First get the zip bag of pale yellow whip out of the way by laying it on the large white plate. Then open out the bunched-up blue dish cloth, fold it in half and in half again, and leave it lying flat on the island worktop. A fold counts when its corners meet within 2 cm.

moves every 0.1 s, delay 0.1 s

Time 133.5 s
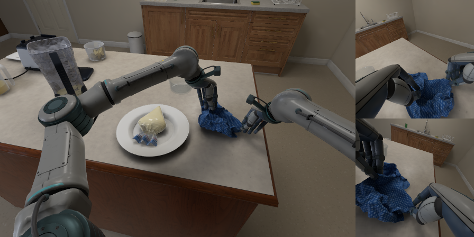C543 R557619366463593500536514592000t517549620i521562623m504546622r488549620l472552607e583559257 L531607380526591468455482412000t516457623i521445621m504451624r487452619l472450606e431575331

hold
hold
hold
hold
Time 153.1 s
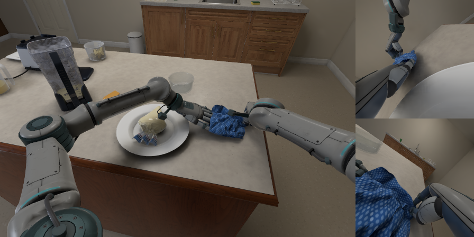C543 R563623379499597523536479591000t517550620i521562623m504544621r488549620l472552607e571555264 L514631375512599499401512505027t555396574i527359592m505351597r482359593l460380581e418583324

L481488503500500505500t501500500
L481488503500500505500
L481488504500500505500
L483489503500500504500
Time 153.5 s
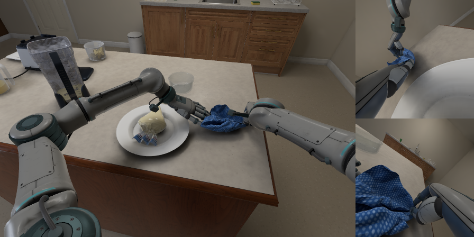C543 R563623379499597523536479591000t517550620i521562623m504544621r488549620l472552607e571555264 L505625377504600500400504505026t554396575i527359592m505350597r482359593l460380581e416581323

L485491503500500503500t504501500
L491495502500500502500
Lt501500500
L501500500t499500500
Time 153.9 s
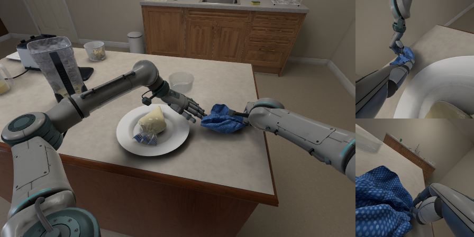C543 R563623379499597523536479591000t517550620i521562623m504544621r488549620l472552607e571555264 L500622378500600500400500504027t557397574i527359592m505350597r482359593l460380581e415580322

Lt501500500
L500498503t500500499
L497488511500501500500t499500500
L499479519500502499500t499500500
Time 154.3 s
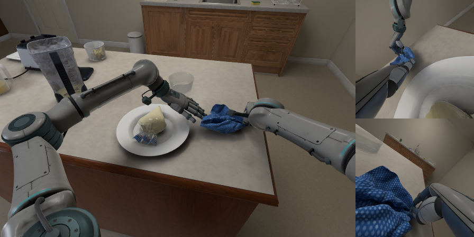C543 R563623379499597523536479591000t517550620i521562623m504544621r488549620l472552607e571555264 L500621379500600500400500505027t557396574i527359592m505350597r482359593l460380581e416580323

L511480525500506496500e525504515
L524488527501509493500e536508521
L531495527501511492500
L534496525502512492500
